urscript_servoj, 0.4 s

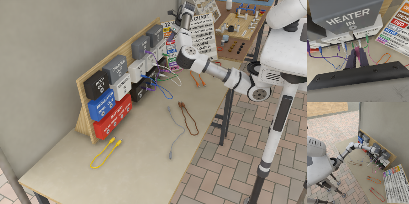R joints -20 110 75 87 97 96 112, 804 -239 329, 48 0 -88, 0 -100 0, 12. Torso joints 655. Base. Camera 145 1166 1051, 39 -69 -61, -88 -46 -4
servoj([-0.3413, 1.9222, 1.3008, 1.5252, 1.7000, 1.6764, 1.9526])
rq_move(227)
set_torso([0.655])
set_base([0.000, 0.000, 0.0000])

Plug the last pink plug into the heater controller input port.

servoj([-0.3364, 1.9140, 1.3143, 1.5063, 1.7133, 1.6594, 1.9661])
rq_move(255)
